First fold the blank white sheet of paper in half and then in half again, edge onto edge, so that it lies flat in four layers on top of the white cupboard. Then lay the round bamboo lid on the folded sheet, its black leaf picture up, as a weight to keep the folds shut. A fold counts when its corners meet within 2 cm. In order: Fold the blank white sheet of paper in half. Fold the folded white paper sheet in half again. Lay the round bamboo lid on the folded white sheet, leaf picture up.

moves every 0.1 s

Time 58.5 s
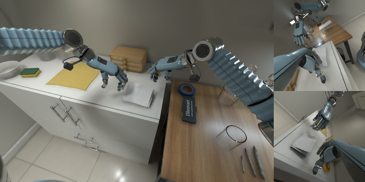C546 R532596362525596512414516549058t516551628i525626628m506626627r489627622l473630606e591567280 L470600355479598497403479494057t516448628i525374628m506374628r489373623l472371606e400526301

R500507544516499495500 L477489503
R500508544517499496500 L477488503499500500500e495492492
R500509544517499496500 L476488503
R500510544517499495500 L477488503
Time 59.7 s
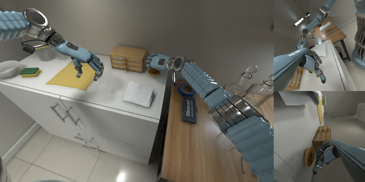C546 R532610408537571560414502551058t516551628i525626628m506626627r489627622l473630606e565568292 L443586358479598497402479494057t516448628i525374628m506374628r489373623l472371606e395521292

hold
L500500500
hold
Ri500502500m500499500
Rt499493501i498509501m499486498r499492500l500498500
Rt500484501i496517501m499462484r499473493l501480501
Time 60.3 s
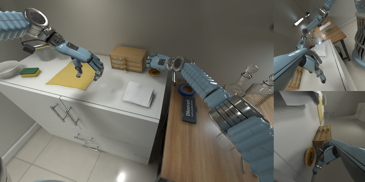C546 R532611408537571560414502551058t516551628i525627628m506625627r489627622l473629606e565569292 L443586358479598497403479494057t516448628i525374628m506374628r489373623l472371606e395521292

Rt500477500i494522500m500452469r500446472l505452491
Rt500478498i493518499m501462465r501449457l507439468
Ri496512498m502480472r501467461l505455459
Rt500491498l503480472
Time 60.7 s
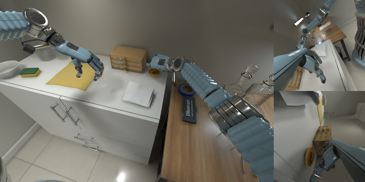C546 R532611408537571560414502551070t516525627i517653628m507572589r489566581l478565579e565569292 L443587358479598497403479494057t516448628i525374628m506374628r489373623l472371606e395521292

Rm500497493r501497493l501495486
Rm500499497r501500497l502499494
Rr501500498l501500495
Rl501500497
